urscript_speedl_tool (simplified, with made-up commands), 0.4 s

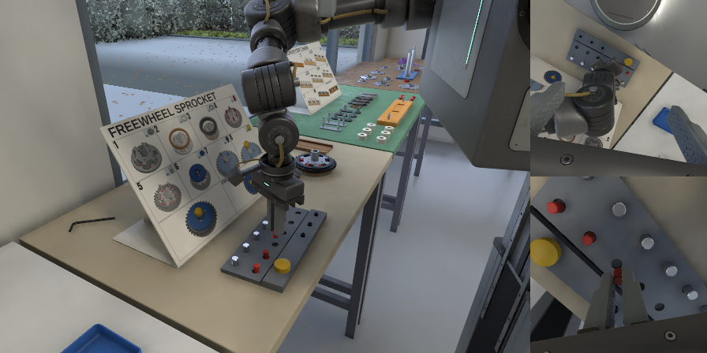R 23 425 608, 0 100 0, -58 0 82, 9. L 90 13 565, 0 100 0, -19 0 -98, 110. Base. Camera 1358, 0 45 89, 100 0 0

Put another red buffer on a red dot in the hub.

right: speedl(in_tool([-0.187, 0.111, -0.033, 0.00, 0.00, 0.00]), a=5)
right: rq_move(254)
left: speedl(in_tool([0.000, 0.000, 0.000, 0.00, 0.00, 0.00]), a=5)
left: rq_move(0)
set_base([0.000, 0.000, 0.000])
